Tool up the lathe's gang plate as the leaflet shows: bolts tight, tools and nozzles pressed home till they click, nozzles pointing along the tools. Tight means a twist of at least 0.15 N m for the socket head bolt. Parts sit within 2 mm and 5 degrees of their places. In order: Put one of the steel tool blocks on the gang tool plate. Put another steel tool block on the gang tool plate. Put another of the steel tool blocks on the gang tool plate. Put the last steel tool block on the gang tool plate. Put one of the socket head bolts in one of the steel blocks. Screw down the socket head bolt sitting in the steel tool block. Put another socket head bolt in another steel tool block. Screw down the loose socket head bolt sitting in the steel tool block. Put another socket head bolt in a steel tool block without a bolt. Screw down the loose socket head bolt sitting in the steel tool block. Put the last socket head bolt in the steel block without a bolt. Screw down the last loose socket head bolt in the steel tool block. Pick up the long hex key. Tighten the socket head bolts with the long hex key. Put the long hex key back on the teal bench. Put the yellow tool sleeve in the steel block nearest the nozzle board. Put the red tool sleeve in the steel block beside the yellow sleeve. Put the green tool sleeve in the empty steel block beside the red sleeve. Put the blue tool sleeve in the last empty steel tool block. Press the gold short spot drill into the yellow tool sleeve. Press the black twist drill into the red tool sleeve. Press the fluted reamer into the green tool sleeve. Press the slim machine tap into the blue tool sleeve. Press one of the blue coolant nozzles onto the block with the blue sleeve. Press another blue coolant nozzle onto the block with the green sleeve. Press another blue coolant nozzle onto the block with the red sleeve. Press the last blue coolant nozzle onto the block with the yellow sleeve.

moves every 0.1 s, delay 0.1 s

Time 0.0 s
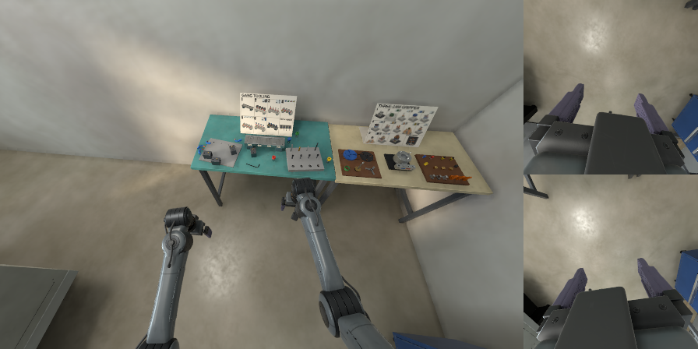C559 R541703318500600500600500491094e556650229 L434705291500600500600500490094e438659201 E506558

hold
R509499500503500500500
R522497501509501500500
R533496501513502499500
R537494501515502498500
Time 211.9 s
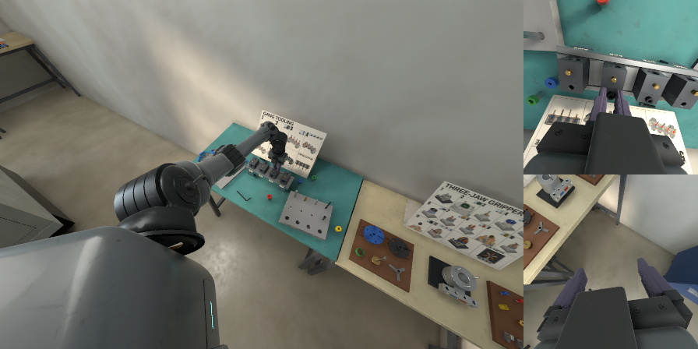C556 R608676182562579504520489403094e492653149 L520707401500600499410501544017e470624347 E576556

L500501499500448500500
L500500500500448501500e502514485
L500500500500448501500
L500501500500448500500
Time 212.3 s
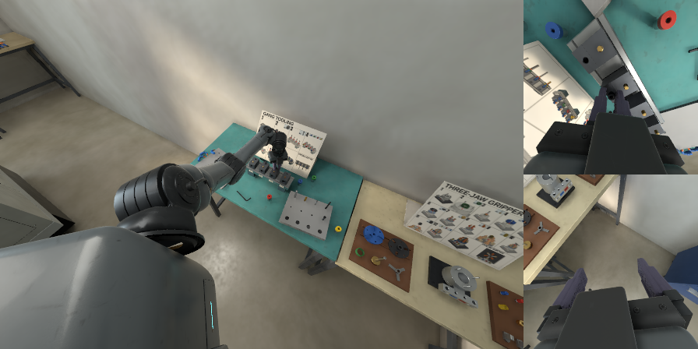C556 R609676182562579504520489403094e492653149 L520707401501600499406500465017e470630341 E576556

L500501500501448500500
L500500500501448500500
L500500500500448500500
L500500500500448500500
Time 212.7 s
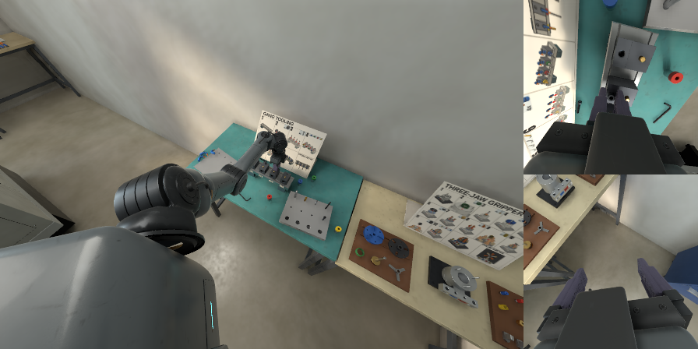C556 R609677182562579504520489403094e492653148 L520708401501600500451500413017e472636334 E576556

L501500500500448500500
L500500500500448500500
L500500501500448501500
L500500500500448501500
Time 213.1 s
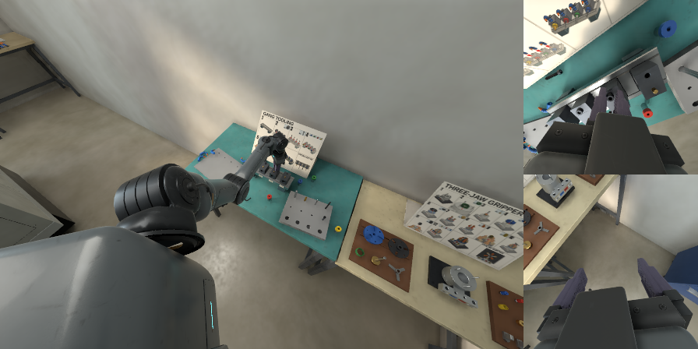C556 R609677182562579504520489403094e492653148 L520708401501600500540500408017e474640327 E576556

L500500500501449500500
L500501499501449500500
L500500500500448500500
L501499500500448500500
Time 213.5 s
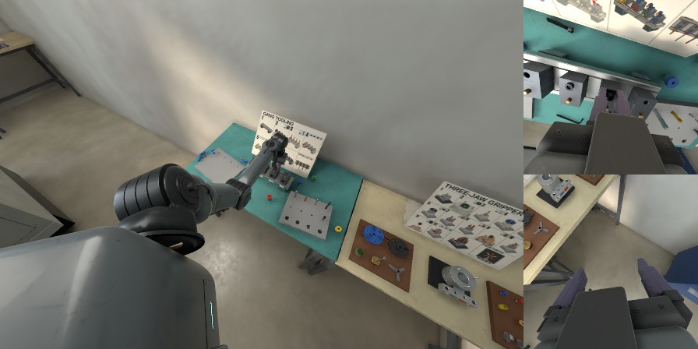C556 R608677182562579504520489403094e492653148 L520708401500600501594500465017e475642323 E576556

L500500501500448501500
L500500500500448501500
L500499501501448500500
L500500500501448500500
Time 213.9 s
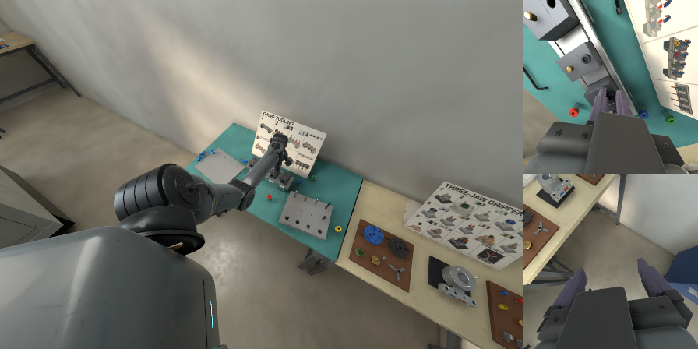C556 R609677182562579504520489403094e492653149 L520708401499600500590501544017e479641322 E576556

L500500500500450500500
L500500500500467500500
L500500500500487500500
hold
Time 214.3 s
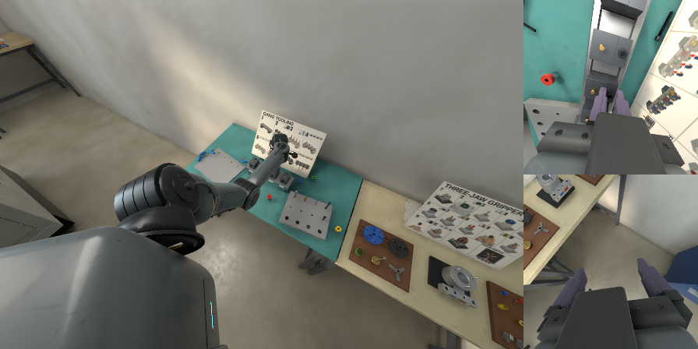C556 R609676182562579504520489403094e492653149 L520708402500600500541500591017e483640323 E576556

hold
L500500500500501501483
hold
hold
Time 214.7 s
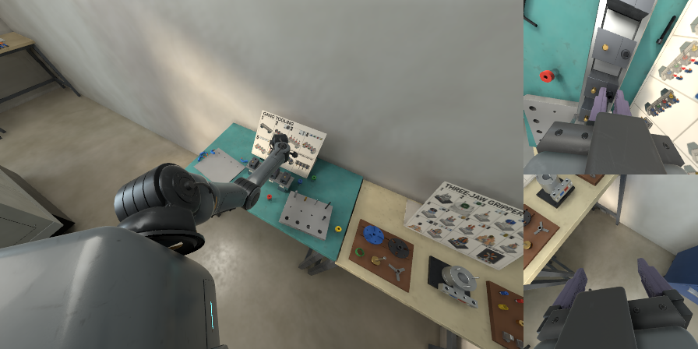C556 R609677182562579504520489403094e492653149 L520708401499600500540500592017e483639323 E576556

hold
hold
hold
L500499501500502499500
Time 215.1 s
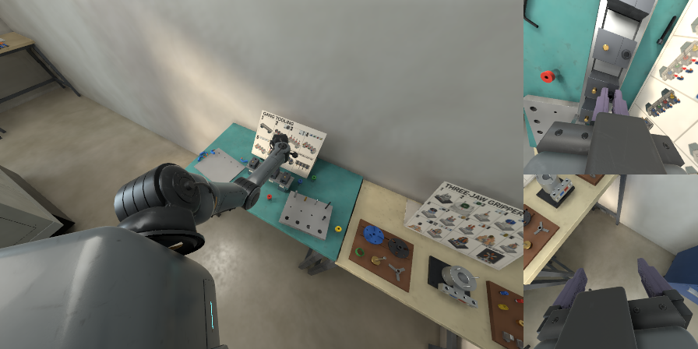C556 R609677182562579504520489403094e492653149 L520708401499600500540501592012e483639323 E576556

L500499501500519499500
L500499501500540500500
L500499502501551500500
L500499502501553500500
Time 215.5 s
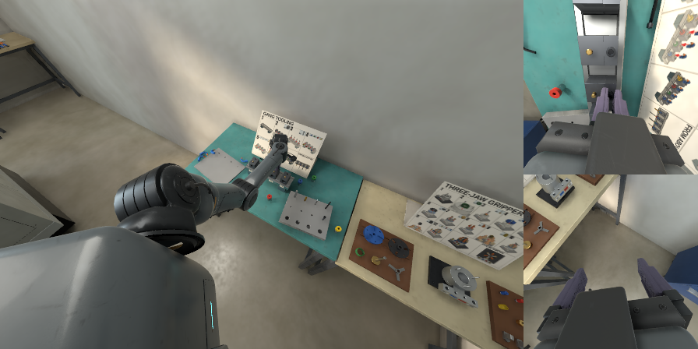C556 R608677182562579504520489403094e492653149 L520708401500600500573501569012e481640323 E576556

L500499502501554500500
L501499502501554500500
L501499502501554500500
L501499502500555500500
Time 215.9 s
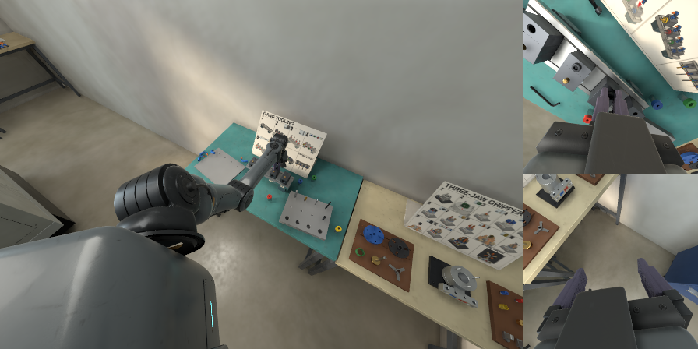C556 R608677182562579504520489403094e492653149 L520708401500600500600500494012e477642322 E576556

L501499502500554500500
L501499502501554500500
L502499502501555500500
L502499502501554499500
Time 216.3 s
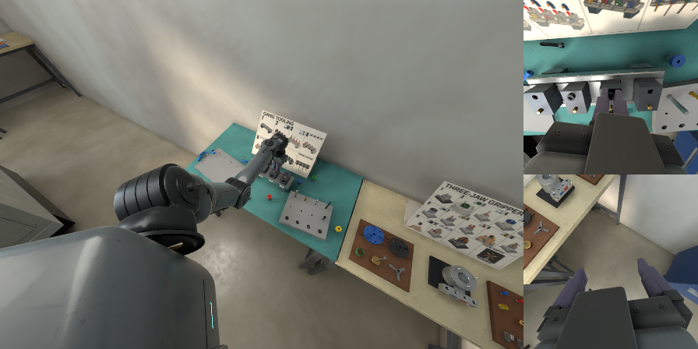C556 R608677182561579504520489403094e492653149 L520708401500600500563500422012e475641325 E576556

L502499502500554499500
L502499502500554500500
L502499501501554500500
L502499501501554499500
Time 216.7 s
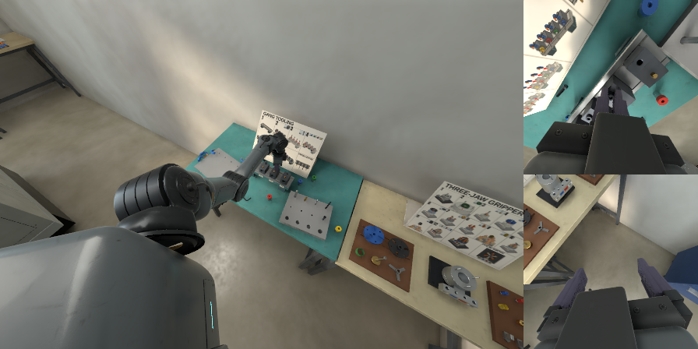C556 R608677182561579504520489403094e492653149 L520708401500600500495500400012e473639330 E576556

L502499501500555499500
L502499501500555500500
L502499500500554500500
L502499500500554500500
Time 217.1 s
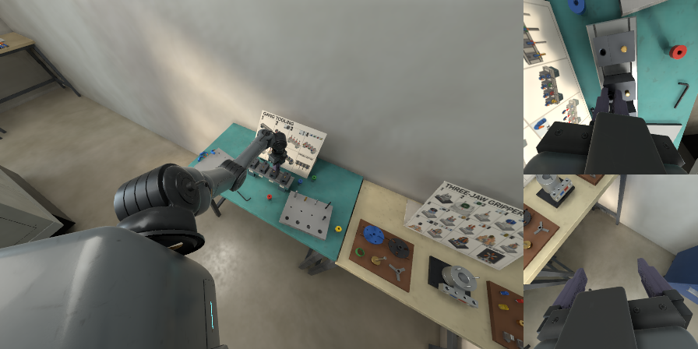C556 R608677182562579504520489403094e492653149 L520708401500600500417500444012e471633338 E576556

L502499500500554500500
L502499500500554499500
L502499500500554499500
L501499500500553500500e500490509
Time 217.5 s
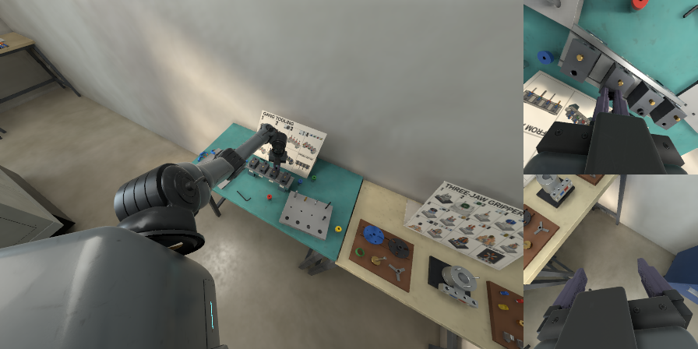C556 R608677182562579504520489403094e492653149 L520708401500600499403500524012e470626345 E576556

L501499500500553500500
L501499500500554500500
L501499500500554500500
L501499500500553500500e501493505
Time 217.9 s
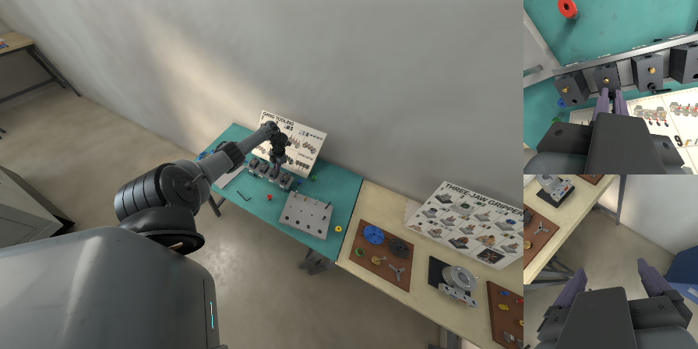C556 R608676182562579504520489403094e492653149 L520708401500600500452500588012e470621349 E576556

L501499500500553500500
L501498501500552500514
L500499501500535500506
L500498501500513500500
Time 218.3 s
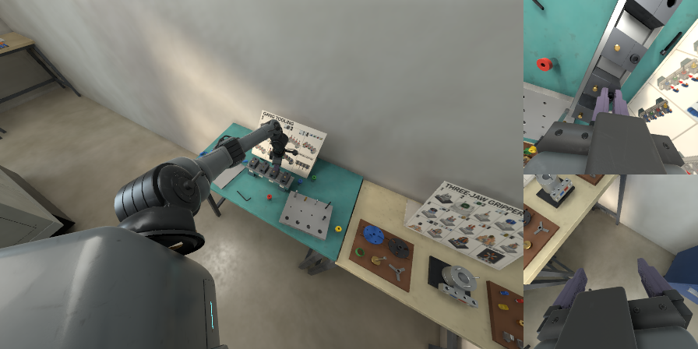C556 R608677182562579504520489403094e492653149 L520708401499600500527500596012e470618352 E576556

hold
hold
L500501499
hold
L500500500500494500500
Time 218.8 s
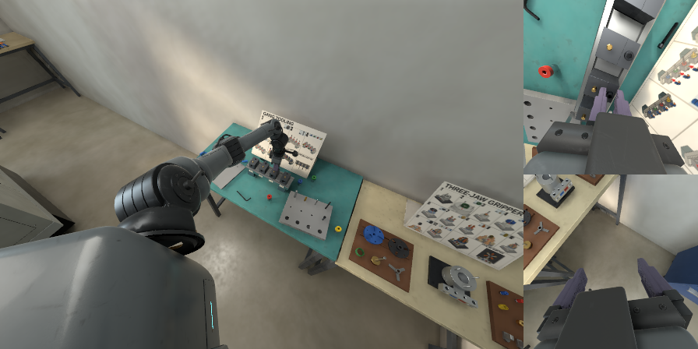C556 R609677182562579504520489403094e492653149 L520708401499600500532500595018e470617352 E576556

L500500500500486500500
L500501500500471500500
L500501500500457500500
L499500500500449500500
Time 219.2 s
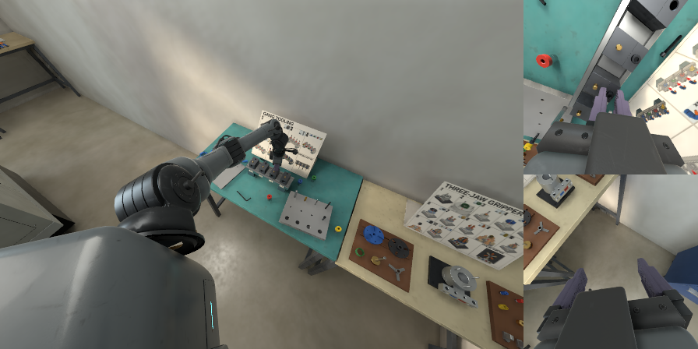C556 R609677182562579504520489403094e492653149 L521708401500600500508500600018e470618352 E576556

L499500500500447500500
L500500500500448500500
L501500500500448500500
L500500500500448500500
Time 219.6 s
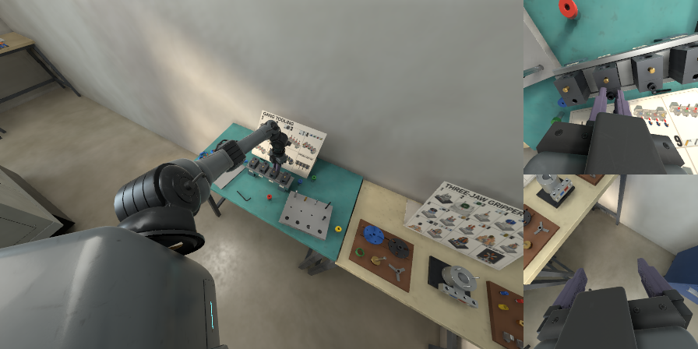C556 R609677182562579504520489403094e492653149 L520708401500600499435501576018e470620350 E576556

L500500500500448500500e499512491
L500500501501447500500
L500501500500448500500
L500500500500448500500
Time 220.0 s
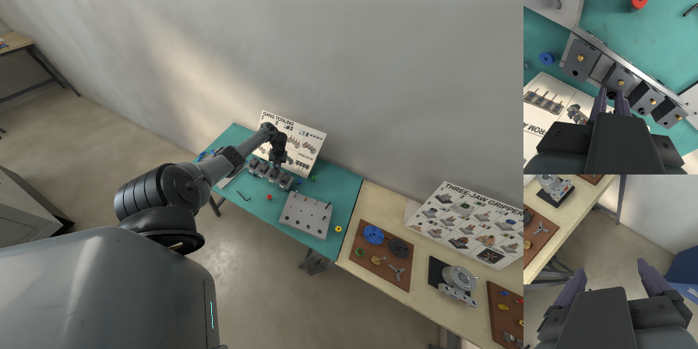C556 R609676182562579504520489403094e492653149 L520708401501600500400501505018e469625346 E576556

L500499500500448500500e502514486
L500500500500448500500
L500501499500448501500
L500500500500448501500
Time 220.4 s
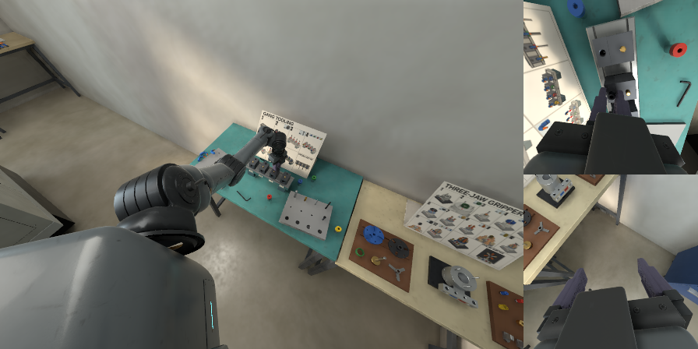C556 R609676182562579504520489403094e492653149 L520708401501600500427501431018e470630341 E576556

L501500500500448500500
L500501500500447500500
L500500500501448500500
L500500500501448500500
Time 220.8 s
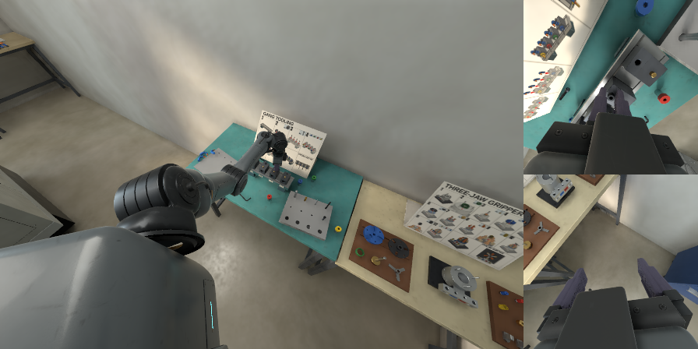C556 R609676182562579504520489403094e492653149 L520708401501600500500500400018e472636334 E576556

L500500500500448500500
L500500500500449500500
L500500500500449500500
L500501500500448500500
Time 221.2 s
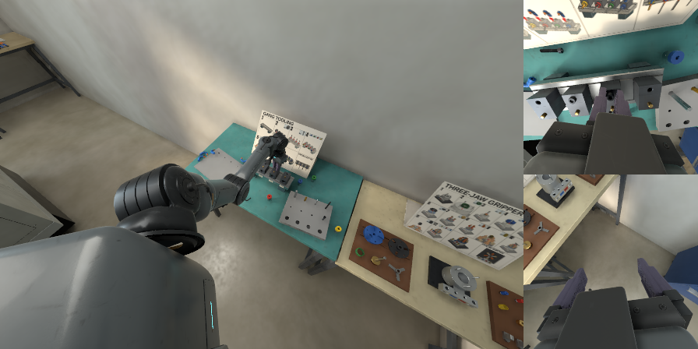C556 R609676182562579504520489403094e492653149 L520708401500600500572500431018e474640327 E576556

L500500500500448501500
L500499500500448501500
L501500500501448500500
L501500500501448500500
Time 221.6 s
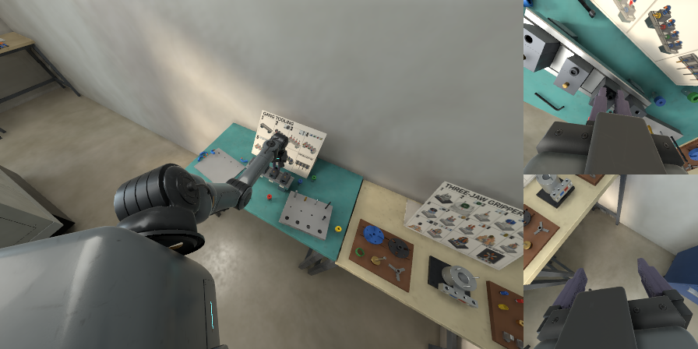C556 R609676182562579504520489403094e492653149 L520708401500600500600500505018e476642323 E576556

L500500500500448500500
L500500501500448500500
L500500500500450501500
L500500500500467501500
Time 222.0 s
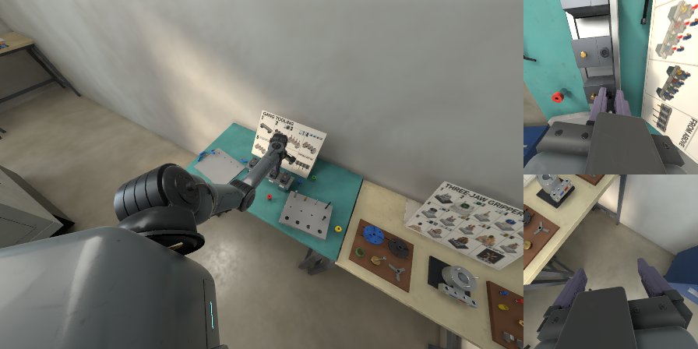C556 R609676182562579504520489403094e492653149 L520708401500600500565500576018e479641322 E576556

L500500500500488500500
L499500500500498500500
hold
L500500500500500500482
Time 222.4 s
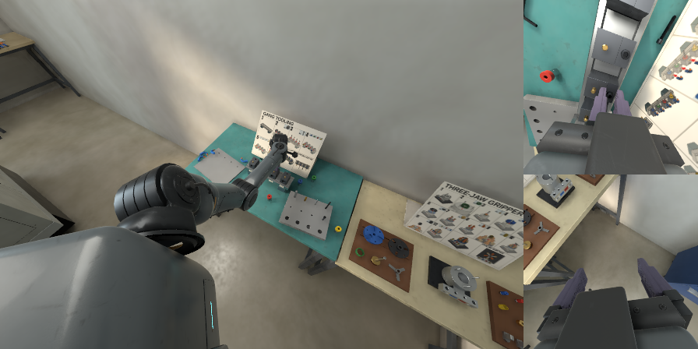C556 R608676182562579504520489403094e492653149 L520708401500600500540500592018e481640323 E576556

hold
L500500500
hold
hold
hold
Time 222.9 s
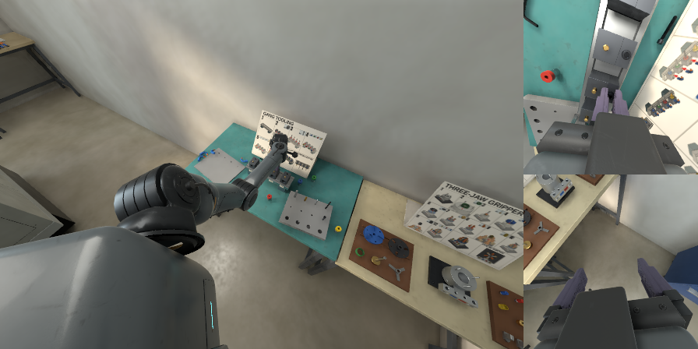C556 R608676182562579504520489403094e492653149 L520708401500600499539501592012e481640323 E576556

L500500501501502500500
L500500501501519500500
L500500501500540500500
L501500501500551500500
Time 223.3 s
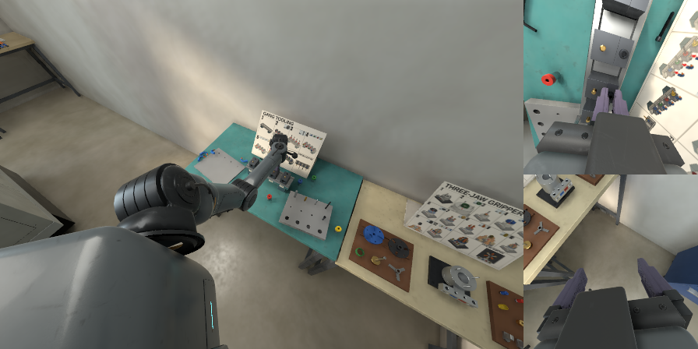C556 R609676182562579504520489403094e492653149 L520708401500600500550500586012e480641322 E576556

L501500501501554500500
L501500502501554500500
L501499502500554500500
L501499502500555500500
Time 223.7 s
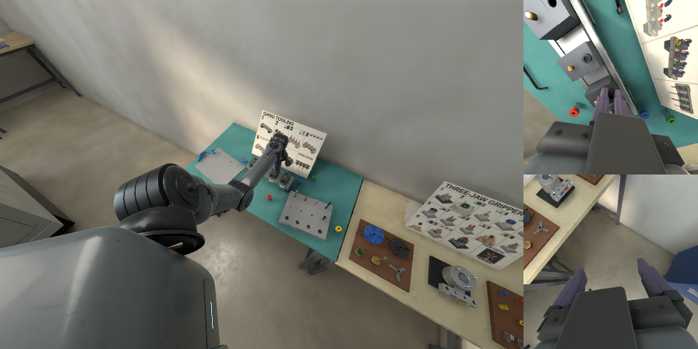C556 R608676182562579504520489403094e492653149 L520708401499600500597501525012e477642323 E576556

L501499502501555500500
L501499502501554499500
L501499502500554500500
L502499502501555500500
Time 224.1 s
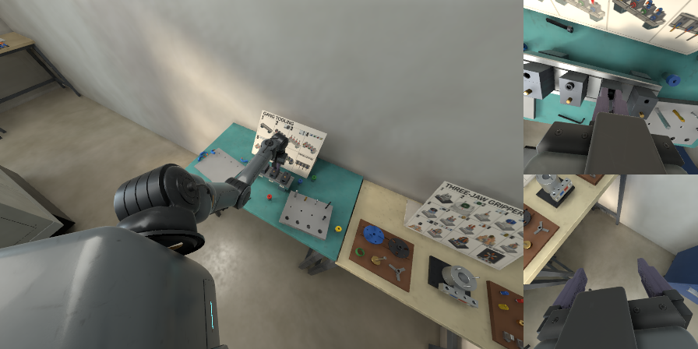C556 R608676182561579504520489403094e492653149 L520708401500600500584500445012e474641325 E576556

L502499502501554499500
L502499502500554499500e495489518
L502499501500554500500
L502499501501554500500
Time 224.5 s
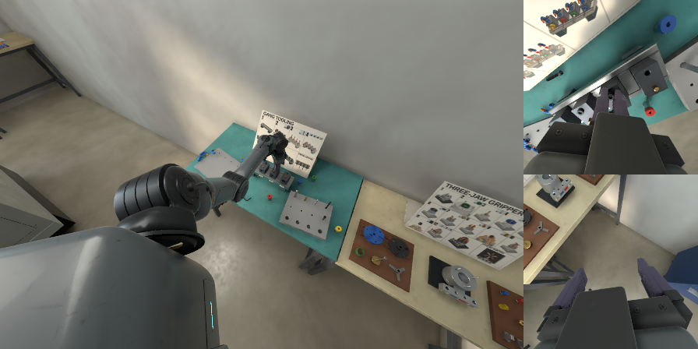C556 R608676182562579504520489403094e492653149 L520708401500600500516500401012e473638331 E576556

L502499501501555499500
L502499501500555499500
L502499501500554500500
L502499501500554500500
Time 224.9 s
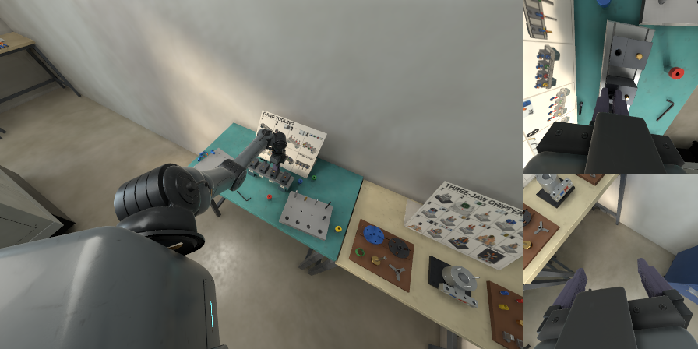C556 R608677182562579504520489403094e492653149 L520708401500600500438500422012e470632339 E576556

L502499500500554500500
L502499500500554499500
L502499500500554499500
L501499500500554500500e500491507
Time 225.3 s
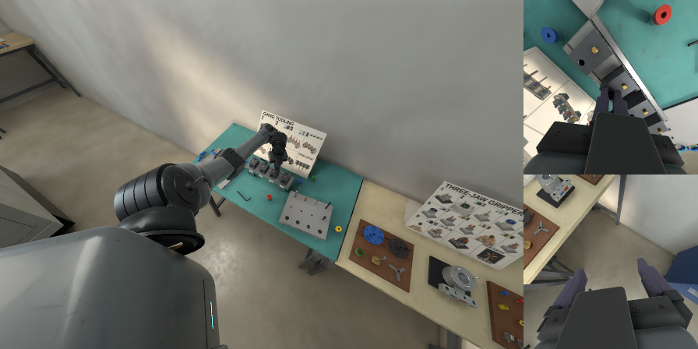C556 R608677182562579504520489403094e492653149 L520708401500600499400500493012e470625346 E576556

L501499500500554500500
L501499500500554499500
L501499500500553500500
L501499500500553500500
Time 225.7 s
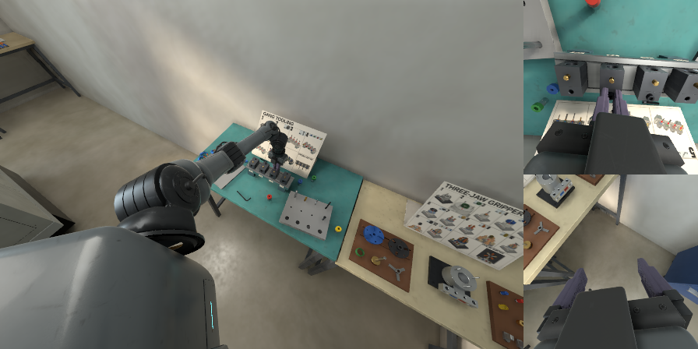C556 R609677182562579504520489403094e492653149 L520708401500600499427500569012e470621350 E576556

L501499500500553500500
L501499501500553500500e500495504
L501499501500552500515
L501499501500535500506
